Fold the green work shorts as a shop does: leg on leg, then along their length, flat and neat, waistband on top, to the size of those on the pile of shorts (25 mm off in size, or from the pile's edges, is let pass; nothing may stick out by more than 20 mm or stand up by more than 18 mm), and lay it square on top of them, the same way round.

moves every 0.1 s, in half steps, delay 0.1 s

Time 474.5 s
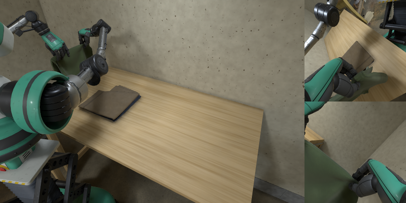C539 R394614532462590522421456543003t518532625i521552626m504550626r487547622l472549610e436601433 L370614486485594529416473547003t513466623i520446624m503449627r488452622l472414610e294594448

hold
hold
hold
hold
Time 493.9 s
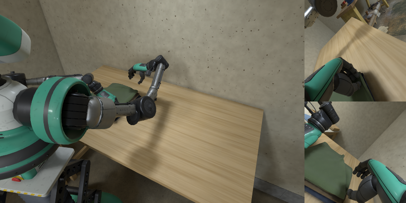C539 R475652489469593518418464545044t515517624i521577626m504577625r488577622l472579609e488628394 L439676443503600505412500548010t515466624i521441625m504441625r488440622l472438609e338621435

hold
L500506500
L500508500i501498500
L498510500
L498510500m500499501
Li500498501
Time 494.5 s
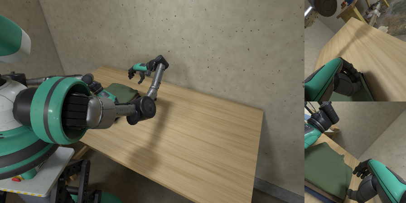C539 R475652489469593518418464545044t515517624i521577626m504577625r488577622l472579609e488628394 L439677443504600505412501548010t515466624i521441625m504441625r488440622l472438609e338621435

Lm500498501
hold
Li500497501
Lt500499500
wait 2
L498496502t501496499i499500500m500500501r500504500l500504500
L498482502t501488496i500505498m500502499r500506500l500505500
L498472502t502481493i500509497m500505498
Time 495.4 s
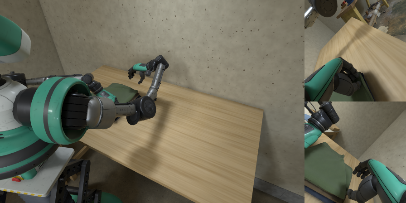C539 R475652489469593518418464545044t515517624i521577626m504577625r488577622l472579609e488628394 L439676443503600505412500548008t515464624i521441625m504441625r488442622l472440609e338621435

L496466504t502483494i500509497l500502500
L492466510504500498500t501490496
L487468516506500496500l500501500
L481470525508500496500t500509503i500498501m500497502r500498500l500499500
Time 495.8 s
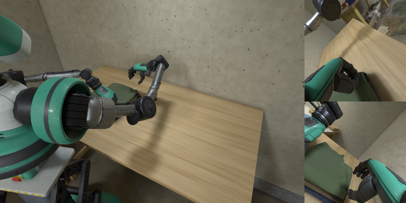C539 R475652489469593518418464545044t515517624i521577626m504577625r488577622l472579609e488628394 L438670444504600506412500548000t516453621i521444624m504445623r488446622l472443609e336618437

L473470533508500496500t500511504m500498502r500496500l500497500
L467472543508500494500
L464476549510500494500
L462484549510500494500
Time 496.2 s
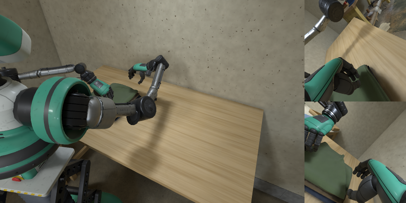C539 R475652489469593518418464545044t515517624i521577626m504577625r488577622l472579609e488628394 L432663453508599513412500548005t515463624i521443625m504443625r488442622l472441609e330616438

L462490549510500494500e466490501
L464496549508500496500
L477500533
hold
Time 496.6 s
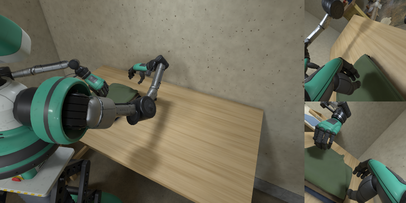C539 R475652489469593518418464545044t515517624i521577626m504577625r488577622l472579609e488628394 L424661463511597520412500548005t515463624i521443625m504443625r488442622l472440609e323614438

L500500500500500500500
L500500500
L492500508
L481500521502500498500
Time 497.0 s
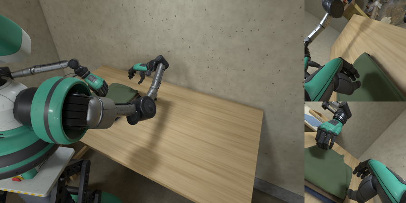C539 R475652489469593518418464545044t515517624i521577626m504577625r488577622l472579609e488628394 L424662464511597520412500548005t515463624i521443625m504443625r488442622l472440609e322614438

L473500533506500496500
L469502541506500496500
L466502547506500496500
L466504549508500496500
